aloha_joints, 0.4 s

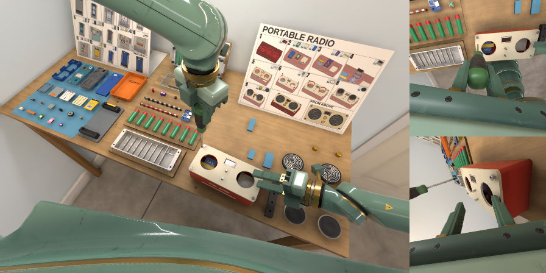R joints 51 60 -104 113 -146 -10 -76, 320 -109 104, 27 87 -42, -13 -40 -91, 49. L joints 118 18 -123 109 125 -71 65, 399 72 258, 0 1 -100, -58 -82 -1, 29. Torso joints 415. Base. Camera 108 12 637, 52 9 -85, 17 -99 0
[2.054, 0.312, -2.153, 1.905, 2.186, -1.236, 1.126, 0.26, 0.888, 1.051, -1.811, 1.980, -2.552, -0.176, -1.327, 0.45, 0.415, 0.000, 0.000, 0.000]

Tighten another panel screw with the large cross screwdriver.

[2.028, 0.276, -2.173, 1.818, 2.192, -1.211, 1.202, 0.18, 0.890, 1.048, -1.816, 1.974, -2.552, -0.174, -1.324, 0.46, 0.415, 0.000, 0.000, 0.000]
